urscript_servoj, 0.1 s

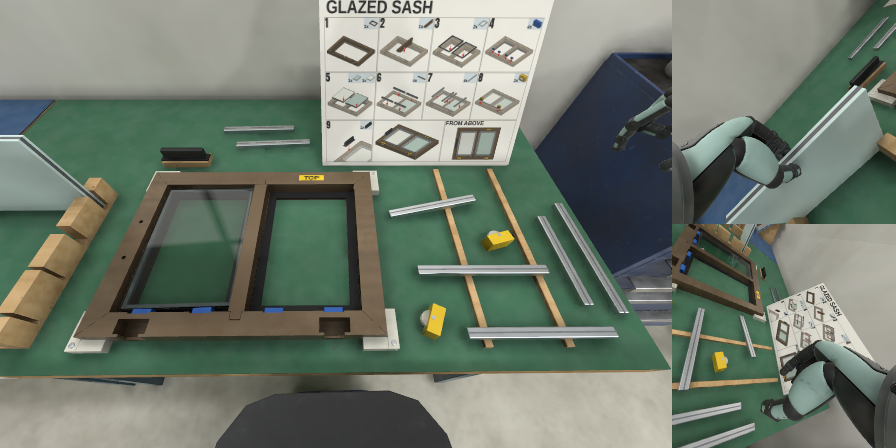R joints 10 94 26 102 144 -94 3, 441 -407 200, 0 0 -100, 71 71 0, 25, tips 13 13 104, 13 65 106, 5 37 62. L joints 47 106 -33 80 128 -67 11, 521 564 171, 0 0 -100, -100 1 0, 9, tips 13 -27 104, 17 -48 105, 4 -49 105. Torso joints 177. Base. Camera 182 -2 432, 56 -2 -83, -3 -100 1
servoj([0.1799, 1.6453, 0.4517, 1.7831, 2.5074, -1.6405, 0.0486]) # right
rq_move(175) # right
set_thumb([0.013, 0.013, 0.104]) # right
set_index([0.013, 0.065, 0.106]) # right
set_middle([0.005, 0.037, 0.062]) # right
servoj([0.8220, 1.8464, -0.5706, 1.3901, 2.2300, -1.1700, 0.1983]) # left
rq_move(227) # left
set_thumb([0.013, -0.027, 0.104]) # left
set_index([0.017, -0.048, 0.105]) # left
set_middle([0.004, -0.049, 0.105]) # left
set_torso([0.177])
set_base([0.000, 0.000, 0.0000])

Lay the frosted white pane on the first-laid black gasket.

servoj([0.1770, 1.6428, 0.4567, 1.7841, 2.5071, -1.6432, 0.0501]) # right
set_thumb([0.012, 0.013, 0.105]) # right
set_index([0.013, 0.066, 0.106]) # right
servoj([0.8314, 1.8476, -0.5659, 1.3878, 2.2310, -1.1866, 0.2072]) # left
rq_move(255) # left
set_thumb([0.015, -0.045, 0.097]) # left
set_index([0.017, -0.037, 0.100]) # left
set_middle([0.004, -0.043, 0.102]) # left
